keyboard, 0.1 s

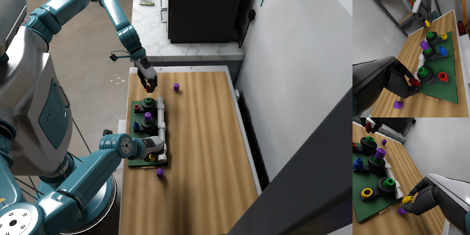R -53 779 413, 2 100 2, 84 -3 54, 9, tips 16 28 125, 16 61 126, 7 44 67. L -88 780 732, 2 100 -3, -74 4 67, 9, tips 15 -29 124, 15 -62 125, 7 -44 67. Base. Camera 900, 3 80 60, 100 -3 0

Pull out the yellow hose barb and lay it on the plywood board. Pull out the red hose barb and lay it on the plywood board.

R> d13 f4 s12 e5 x9 L> d12 f5 w11 q2 x9
